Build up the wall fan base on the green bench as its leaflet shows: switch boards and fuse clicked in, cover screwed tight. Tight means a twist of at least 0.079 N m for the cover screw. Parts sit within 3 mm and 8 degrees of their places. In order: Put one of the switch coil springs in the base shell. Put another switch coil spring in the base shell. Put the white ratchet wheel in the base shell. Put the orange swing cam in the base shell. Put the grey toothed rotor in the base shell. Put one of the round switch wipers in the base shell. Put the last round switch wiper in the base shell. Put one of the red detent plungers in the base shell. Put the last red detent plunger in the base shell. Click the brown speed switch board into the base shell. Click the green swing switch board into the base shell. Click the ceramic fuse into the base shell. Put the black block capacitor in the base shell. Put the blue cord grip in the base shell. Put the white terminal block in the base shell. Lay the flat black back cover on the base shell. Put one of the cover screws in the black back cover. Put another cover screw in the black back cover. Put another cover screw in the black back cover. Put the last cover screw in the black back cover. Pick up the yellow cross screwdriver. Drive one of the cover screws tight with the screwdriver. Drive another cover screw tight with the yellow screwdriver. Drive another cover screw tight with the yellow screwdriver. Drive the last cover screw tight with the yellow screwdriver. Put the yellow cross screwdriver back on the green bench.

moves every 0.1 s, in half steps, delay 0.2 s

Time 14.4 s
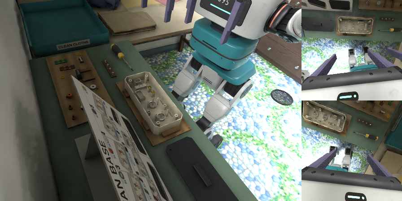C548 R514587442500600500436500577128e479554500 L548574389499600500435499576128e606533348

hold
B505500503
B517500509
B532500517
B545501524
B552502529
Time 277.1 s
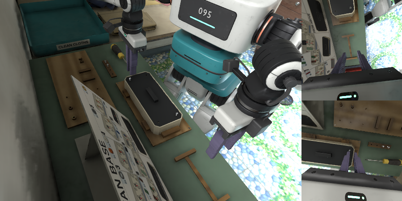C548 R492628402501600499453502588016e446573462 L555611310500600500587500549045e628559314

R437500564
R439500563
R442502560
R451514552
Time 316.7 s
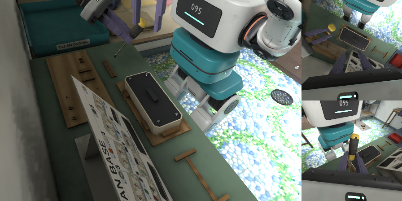C548 R493598411580558484480500402027e456562492 L504566375501600499589499455051e563523335

R502494489495530482500 L480494555500516500500e469494539
R501494492492530481500 L479498554500514500500e470496538
R501494492490526482500 L480500555500514500500e473498541
R501494492489524481500 L479498557500514500500e472498544
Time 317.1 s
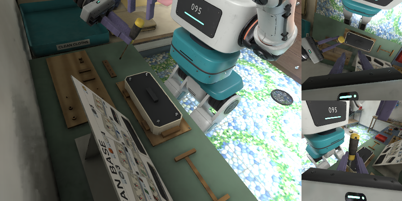C548 R494597408581546463459500409027e458566503 L499564388501600499583499444051e556521344

R501492494487520478500 L477498558501512502500e473498546
R500492497483518475500 L480500555501510502500e475500544
R500492500484516477500 L485502545e482502537
R500492500486514480500 L490500531500502500500e488500525
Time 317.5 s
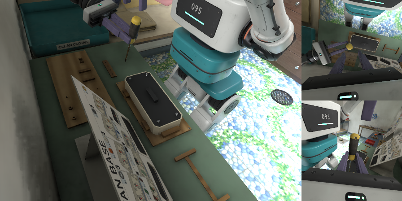C548 R494596406579529446444500417027e461571513 L494564400501600499577499436051e549520354

R502494499490510485500 L493500517e493500515
R500496497492508489500 L494502509e496500508
R499498498491508491500 L496502505e500502503
R498498501494506495500 L500500503e501500502
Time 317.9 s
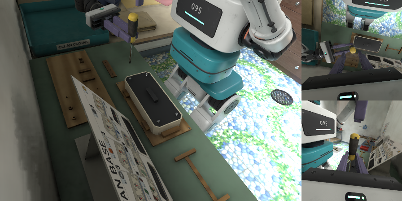C548 R494594406576512436436501423027e464576519 L492564407501600499576499435051e546521361

R498498501498502497500
hold
hold
L502508499
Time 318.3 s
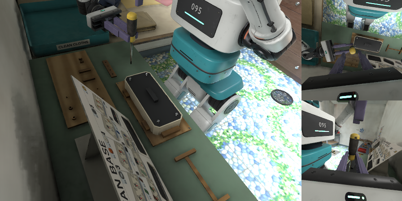C548 R494594406574507434433500425027e466578521 L492565407501600499576499435051e546521361

L503518498
L505532497
L505544497500500500503
L502552496
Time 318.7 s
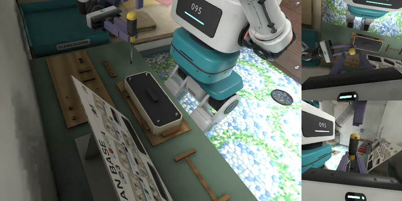C548 R494594406574507434433500425027e466578521 L492567407500600499576499435051e546521360

L500554497502500499496e497516478
L499554498e497514482
L500548500500500500490
L500536500
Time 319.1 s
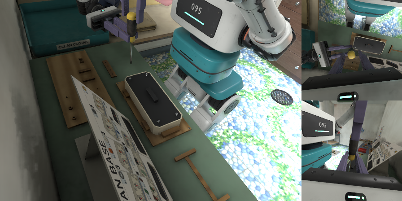C548 R494594406574507434433500425027e466578521 L493579406501600500576499435054e545525355

L500524500
L500512500
hold
hold
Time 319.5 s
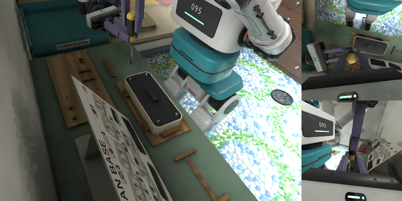C548 R494594406574507434433500425027e466578521 L493586406501600500576499435044e543528352

L500500500500500500494
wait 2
L498500501500500500504
hold
L500500500
L500500500500500500462
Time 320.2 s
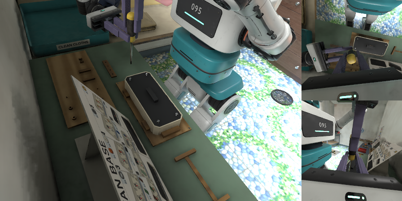C548 R494594406574507434433500425027e466578521 L492586406501600500576499435038e543528352

hold
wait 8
R500500500500500500515
R500500500500500500509
hold
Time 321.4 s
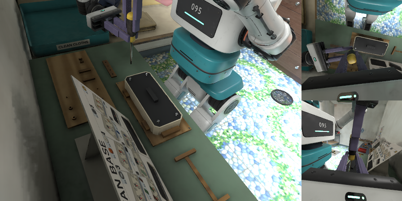C548 R494594406575507434433500425027e466578521 L492586406501600500576499435029e543528353

hold
hold
hold
R500500500500500500508
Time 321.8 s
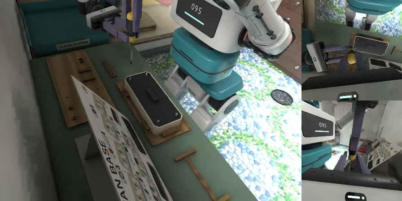C548 R494594406575507434434500425036e465578521 L492586406501600500576499435029e543528353

hold
hold
hold
hold
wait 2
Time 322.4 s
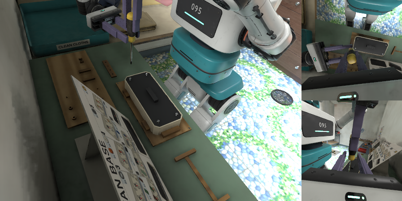C548 R494594406575507434434500425044e465578521 L492586406501600500576499435029e543528353

hold
R498500504
R495500506
R490500510
R485500513
R483498517
R481498518
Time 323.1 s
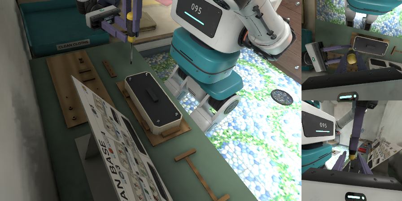C548 R493594407574507434433500425044e466578522 L492586406501600500576499435029e543528353

R478506521 L502500499
R478516521 L500502497
R490528514 L500506490
R500536507 L500512483
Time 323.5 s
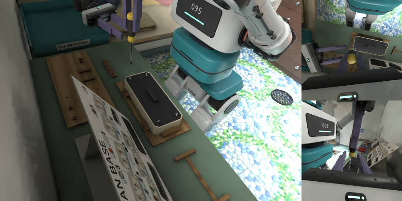C548 R489594411574507434433500425044e467578524 L492586406501600500576499435029e543528352

R505538504 L499518478
R507540503 L500520476
R506536501 L498518477
R504530502 L499516478
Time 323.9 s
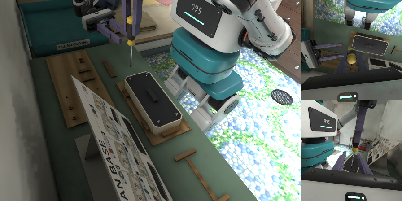C548 R488601414575507434434500425044e468579524 L492589403501600500576499435029e544529349

R502526503 L500514483e508502487
R502522503 L500510486
R501516502 L502508489
R500510500 L501506492
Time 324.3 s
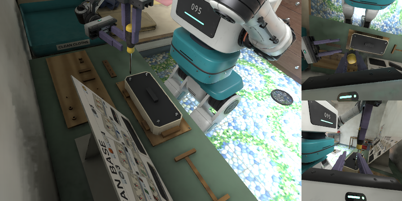C548 R489608414575507434434500425044e468582524 L492593398501600500576499435029e545531346

R500506500 L499502496
hold
hold
hold
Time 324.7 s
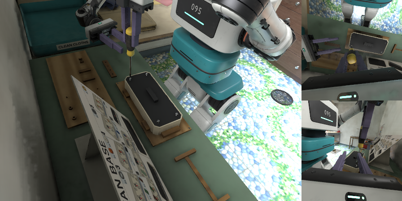C548 R489611414575507434433500425044e468582524 L492594396501600500576499435029e546532344

L500500497
hold
hold
hold
hold
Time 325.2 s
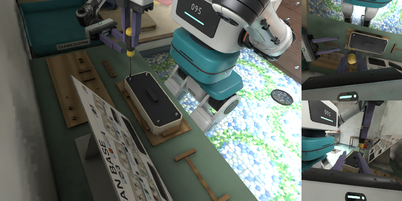C548 R489611414575507434434500425044e468582524 L492594396501600500576499435029e546532344

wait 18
L500500500
L500502500
L500504500
L500504500
L500504500
hold
L500502500
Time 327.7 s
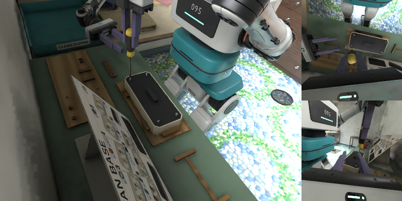C548 R489611414575507434434500425044e468582524 L492595396501600500576499435029e545532344

L500504500
L500504500
L500502500
L500502500
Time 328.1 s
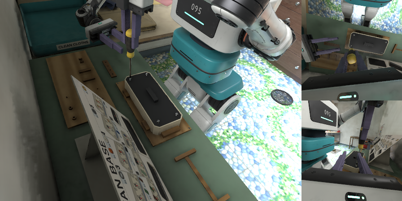C548 R489611414575507434434500425044e468582524 L492596396501600500576499435029e545532344

L500504500
L500504500
hold
R500500500
L500500500
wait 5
L500502500
hold
L500504500
hold
L499504498
hold
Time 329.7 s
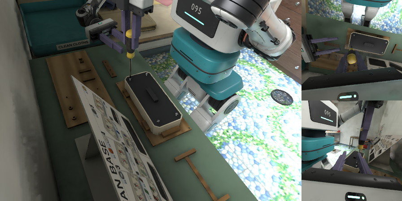C548 R489611414575507434434500425044e468582524 L492596396501600500576499435029e545533344

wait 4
L500504500
hold
hold
hold
L501502502
hold
L500504500
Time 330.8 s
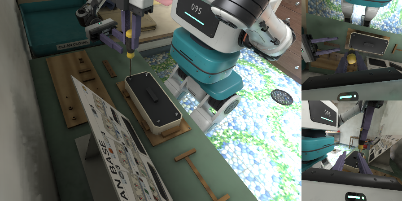C548 R489611414575507434434500425044e468582524 L492596396501600500576499435029e545533344

hold
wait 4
L497504500
hold
hold
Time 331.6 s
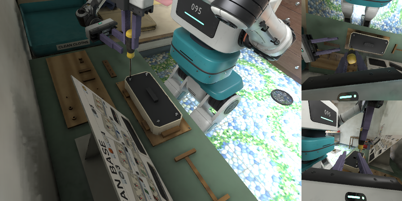C548 R489611414575507434434500425044e468582524 L492596396501600500576499435029e545533344

L500502500
hold
L502504499
hold
